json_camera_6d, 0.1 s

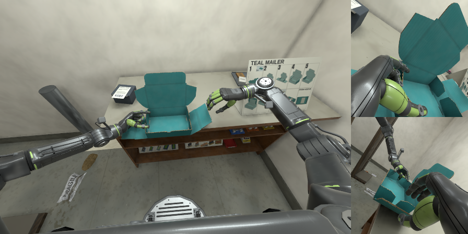R 187 -37 572, -54 59 60, -84 -31 -46, 41, tips 15 19 125, 21 75 126, 4 76 125, -12 75 122, -28 77 109. L -144 13 610, 98 5 18, 8 76 -65, 55, tips 20 1 125, 17 -94 126, 6 -44 73, -10 -40 65, -21 -40 58. Base. Head -4 49. Camera 1352, 0 -66 -75
{"right": {"position": [0.187, -0.037, 0.572], "rotation": [0.085, 0.750, -0.656, -0.835, -0.305, -0.458], "gripper": 0.041, "thumb": [0.015, 0.019, 0.125], "index": [0.021, 0.075, 0.126], "middle": [0.004, 0.076, 0.125], "ring": [-0.012, 0.075, 0.122], "little": [-0.028, 0.077, 0.109]}, "left": {"position": [-0.144, 0.013, 0.610], "rotation": [0.174, -0.653, -0.737, 0.081, 0.755, -0.651], "gripper": 0.055, "thumb": [0.020, 0.001, 0.125], "index": [0.017, -0.094, 0.126], "middle": [0.006, -0.044, 0.073], "ring": [-0.010, -0.040, 0.065], "little": [-0.021, -0.040, 0.058]}, "base": [0.000, 0.000, 0.000], "head": [-0.069, 0.850]}

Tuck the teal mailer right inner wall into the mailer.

{"right": {"position": [0.208, -0.025, 0.590], "rotation": [0.085, 0.749, -0.658, -0.784, -0.357, -0.508], "gripper": 0.036, "thumb": [0.015, 0.023, 0.124], "index": [0.021, 0.071, 0.125], "middle": [0.004, 0.075, 0.124], "ring": [-0.012, 0.073, 0.122], "little": [-0.027, 0.075, 0.109]}, "left": {"position": [-0.144, 0.016, 0.613], "rotation": [0.176, -0.657, -0.733, 0.081, 0.752, -0.655], "gripper": 0.057, "thumb": [0.015, 0.002, 0.125], "index": [0.015, -0.096, 0.126], "middle": [0.006, -0.044, 0.073], "ring": [-0.010, -0.040, 0.065], "little": [-0.021, -0.040, 0.058]}, "base": [0.000, 0.000, 0.000], "head": [-0.069, 0.850]}
